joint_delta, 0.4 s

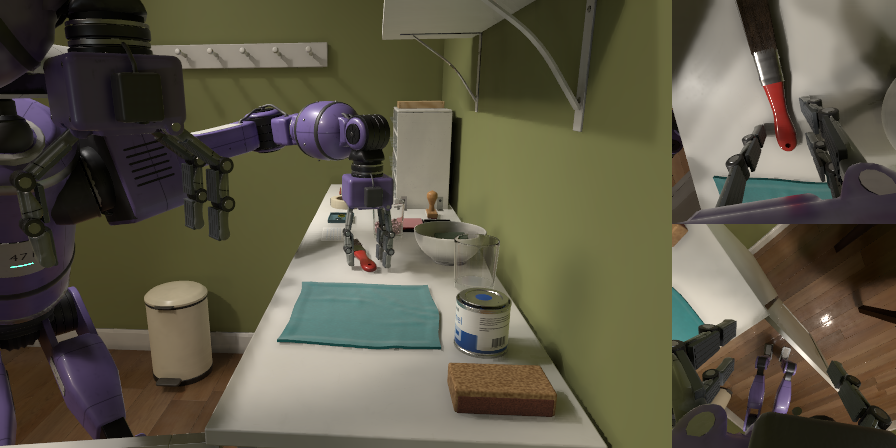R joints 138 45 -57 82 -80 115 -108, 614 27 215, 0 0 -100, 0 -100 0, 128. L joints -41 78 79 110 98 -91 -28, 355 567 27, 0 0 -100, 50 86 0, 56. Torso joints 221. Camera 1061 -112 348, -74 62 -25, 65 76 -1

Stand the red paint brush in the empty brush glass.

R501500500499500501500500 L485500500502502516498499
